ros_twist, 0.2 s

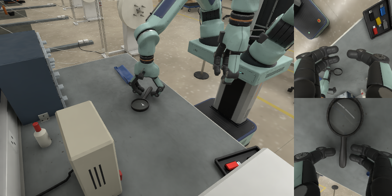R 681 17 13, -1 0 -100, 59 -80 0, 38, tips 0 -31 159, 15 29 160, -15 29 160. L 550 300 213, 0 0 -100, 61 79 0, 20, tips 0 22 159, 15 -21 161, -15 -21 160. Camera 1046 613 532, -41 -67 -61, -85 52 1

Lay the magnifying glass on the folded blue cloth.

right_twist: {linear: {x: -0.005, y: 0.002, z: -0.032}, angular: {x: 0.00, y: 0.00, z: 0.00}}
right_gripper: {position: 0.038}
right_thumb: {thumb_x: 0.000, thumb_y: 0.000, thumb_z: 0.000}
right_index: {index_x: 0.000, index_y: 0.000, index_z: 0.000}
right_middle: {middle_x: 0.000, middle_y: 0.000, middle_z: 0.000}
left_twist: {linear: {x: 0.000, y: 0.000, z: 0.000}, angular: {x: 0.00, y: 0.00, z: 0.00}}
left_gripper: {position: 0.020}
left_thumb: {thumb_x: 0.000, thumb_y: 0.000, thumb_z: 0.000}
left_index: {index_x: 0.000, index_y: 0.000, index_z: 0.000}
left_middle: {middle_x: 0.000, middle_y: 0.000, middle_z: 0.000}
